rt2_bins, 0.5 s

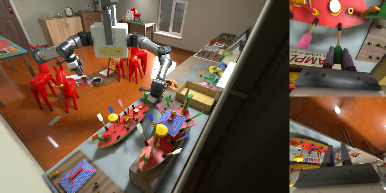R 473 -158 1080, -13 24 -96, -99 -14 10, 20. L 650 329 934, -9 -11 -99, -77 64 0, 23. Base. Camera 1337 208 1552, -78 8 -62, 6 100 4

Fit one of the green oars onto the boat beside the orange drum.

0 128 128 128 128 128 128 200 125 125 122 126 129 128 252 128 128 128
